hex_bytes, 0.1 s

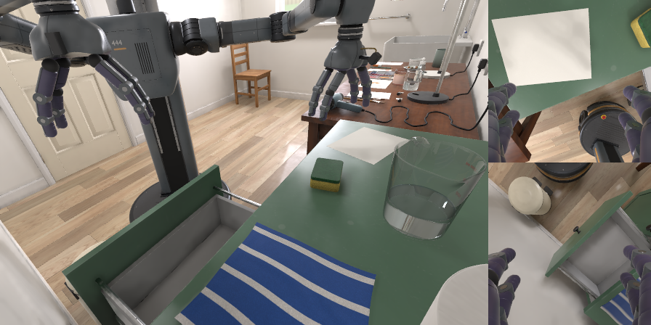R -296 153 458, 0 100 0, 99 0 16, 151, tips 22 -87 176, 22 87 176, -22 87 176, -22 -87 176. L 265 250 702, -1 100 1, -87 0 -49, 151, tips 22 87 176, 22 -87 176, -22 -87 176, -22 87 176. Camera 1160, -4 52 86, 100 8 0

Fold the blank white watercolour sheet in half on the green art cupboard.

8008008008008008000008008008008008008008008008008008008008DE78C86D7F67F8793000800800800800800800800800800800800800
